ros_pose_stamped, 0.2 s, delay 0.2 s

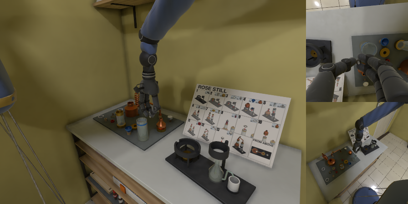R 623 -253 180, 1 4 -100, 16 99 4, 1, tips 0 -14 176, 15 11 178, -15 9 178. Base. Camera 102 -747 535, 68 62 -38, 65 -75 -5
pose: {position: {x: 0.6229, y: -0.2525, z: 0.1803}, orientation: {x: 0.081, y: 0.996, z: 0.022, w: 0.002}}
gripper: {position: 0.0014}
thumb: {thumb_x: 0.0000, thumb_y: -0.0139, thumb_z: 0.1759}
index: {index_x: 0.0152, index_y: 0.0107, index_z: 0.1777}
middle: {middle_x: -0.0152, middle_y: 0.0092, middle_z: 0.1775}
base: {forward: 0.0000, left: 0.0000, turn_left: 0.000}

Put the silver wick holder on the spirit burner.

pose: {position: {x: 0.6223, y: -0.3455, z: 0.1745}, orientation: {x: 0.081, y: 0.996, z: 0.019, w: 0.003}}
gripper: {position: 0.0000}
thumb: {thumb_x: 0.0000, thumb_y: -0.0103, thumb_z: 0.1747}
index: {index_x: 0.0152, index_y: 0.0072, index_z: 0.1765}
middle: {middle_x: -0.0152, middle_y: 0.0077, middle_z: 0.1771}
